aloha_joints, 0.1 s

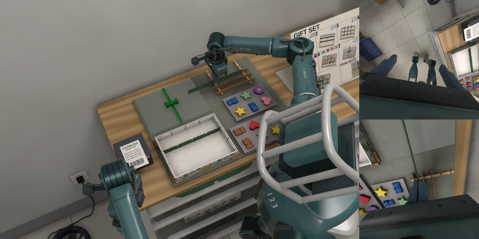R joints 90 85 -94 87 -90 86 -38, 399 -547 954, 1 0 -100, 64 -77 1, 1. L joints 116 32 -89 83 -69 107 -126, 477 158 1189, 0 0 -100, 0 -100 0, 110. Torso joints 408. Base. Camera 186 483 2147, 21 -55 -81, -96 -26 -7
[2.022, 0.565, -1.551, 1.450, -1.211, 1.868, -2.196, 1.00, 1.570, 1.483, -1.635, 1.514, -1.569, 1.498, -0.661, 0.01, 0.408, 0.000, 0.000, 0.000]

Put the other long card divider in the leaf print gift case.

[2.022, 0.565, -1.551, 1.451, -1.212, 1.868, -2.196, 1.00, 1.549, 1.473, -1.617, 1.695, -1.578, 1.493, -0.470, 0.00, 0.408, 0.000, 0.000, 0.000]
